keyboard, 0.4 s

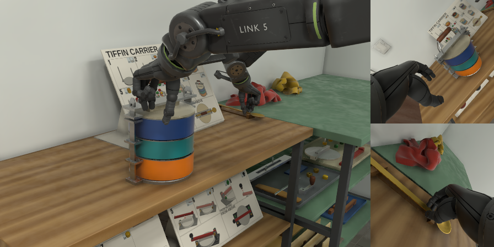R 235 390 1447, 1 100 -2, 73 0 69, 6, tips 13 30 104, 20 49 105, 5 49 105, -8 34 53, -17 33 49. L -44 200 719, -12 98 15, 59 19 -79, 46, tips 13 -10 105, 20 -69 105, 6 -69 105, -8 -34 56, -18 -33 50. Base. Camera 414, 1 29 96, 100 -3 0

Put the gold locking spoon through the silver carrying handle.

R> r1 x6 index 0 -1 -1 middle 0 -1 -1 ring 0 0 -1 little 0 0 -2
